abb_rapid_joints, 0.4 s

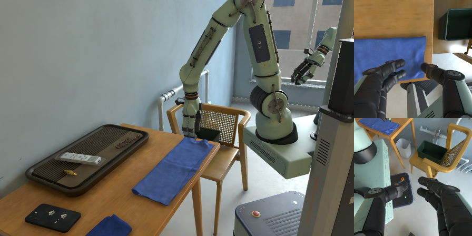R joints -35 -16 -35 141 -5 56 -4, 325 -158 972, 7 60 -80, 96 -26 -11, 23, tips 0 -23 176, 15 22 178, -15 21 178. L joints 81 -8 21 140 -11 38 66, 226 487 832, 8 -8 -99, 70 -71 11, 36, tips 0 30 177, 15 -28 178, -15 -28 178. Torso joints 400. Camera -782 873 1384, 87 -26 -41, -30 -95 -4
T_ROB_R: MoveAbsJ [-35.3,-16.5,-35.1,141.5,-5.2,56.3,-3.8], vmax, fine, tool0;
T_ROB_R: g_MoveTo 22.6;
T_ROB_R: Set_thumb [0.0,-23.4,176.4];
T_ROB_R: Set_index [15.2,22.0,177.7];
T_ROB_R: Set_middle [-15.2,21.4,177.5];
T_ROB_L: MoveAbsJ [81.2,-7.9,21.1,139.7,-11.2,37.5,65.6], vmax, fine, tool0;
T_ROB_L: g_MoveTo 36.0;
T_ROB_L: Set_thumb [0.0,30.1,176.5];
T_ROB_L: Set_index [15.2,-28.3,177.9];
T_ROB_L: Set_middle [-15.2,-28.4,178.0];
Set_torso [399.6];

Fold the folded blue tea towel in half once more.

T_ROB_R: MoveAbsJ [-35.4,-16.5,-35.2,141.5,-5.1,56.4,-3.9], vmax, fine, tool0;
T_ROB_R: g_MoveTo 22.5;
T_ROB_R: Set_thumb [0.0,-23.3,176.4];
T_ROB_R: Set_index [15.2,22.7,177.8];
T_ROB_R: Set_middle [-15.2,21.3,177.5];
T_ROB_L: MoveAbsJ [82.6,-9.8,28.6,141.0,-22.3,37.0,81.6], vmax, fine, tool0;
T_ROB_L: g_MoveTo 36.4;
T_ROB_L: Set_thumb [0.0,30.7,176.5];
T_ROB_L: Set_index [15.2,-28.1,177.8];
T_ROB_L: Set_middle [-15.2,-28.6,178.0];
